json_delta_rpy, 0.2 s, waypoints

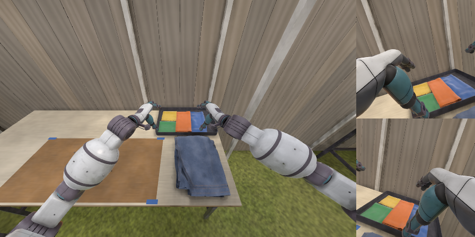R 659 -137 1077, 45 39 -81, 87 0 49, 119, tips 21 -13 152, 30 129 154, 6 130 155. L 656 124 1078, 45 -39 -80, -87 -1 -48, 119, tips 21 13 152, 30 -130 154, 6 -130 155. Base. Head 0 42. Camera 122 0 1548, 74 0 -67, 0 -100 0

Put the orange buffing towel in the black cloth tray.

{"right": {"position": {"x": -23.7, "y": 5.2, "z": 7.8}, "rotation": {"roll": 0.0, "pitch": -1.5, "yaw": 0.0}, "thumb": {"thumb_x": 0.0, "thumb_y": -0.3, "thumb_z": -0.4}, "index": {"index_x": -0.1, "index_y": -0.8, "index_z": 0.3}, "middle": {"middle_x": 0.1, "middle_y": 0.1, "middle_z": -0.1}}, "left": {"position": {"x": -22.8, "y": 7.2, "z": 7.9}, "rotation": {"roll": 0.1, "pitch": -1.5, "yaw": -0.3}, "thumb": {"thumb_x": 0.1, "thumb_y": 0.3, "thumb_z": -0.1}, "index": {"index_x": 0.1, "index_y": 0.0, "index_z": 0.1}, "middle": {"middle_x": 0.1, "middle_y": -0.3, "middle_z": 0.0}}, "base": {"forward": -0.1, "left": 0.2, "turn_left": 0.0}, "head": {"pan": 0.0, "tilt": -0.1}}
